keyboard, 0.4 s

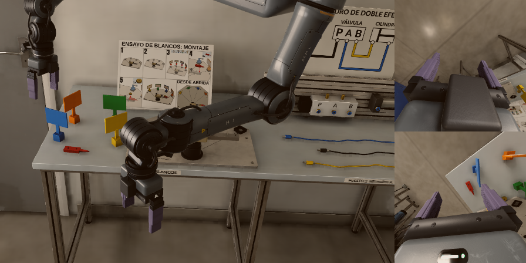R -481 685 1317, -7 100 -6, 38 9 92, 94. L -80 683 731, 0 100 0, -67 0 74, 94. Base. Camera 925, 4 53 85, 100 -7 0

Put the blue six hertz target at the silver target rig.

R> d12 f1 w49 i3 q1 l3
